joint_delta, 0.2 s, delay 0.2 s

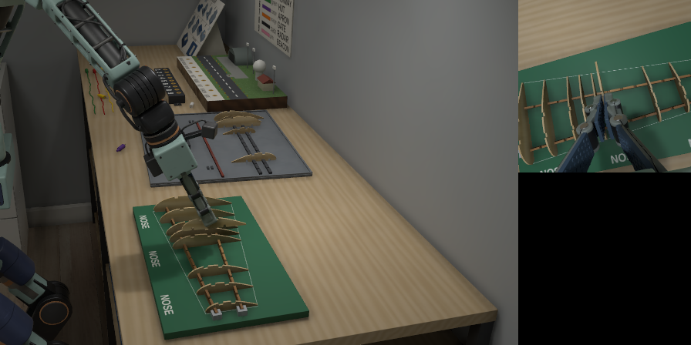R joints 48 30 -3 95 31 43 -70, 480 -391 947, 42 1 -91, 0 -100 -1, 2. Torso joints 305. Base. Camera 250 -1455 1537, 27 87 -42, 96 -28 3

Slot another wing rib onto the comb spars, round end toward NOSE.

R538546509476514489452498
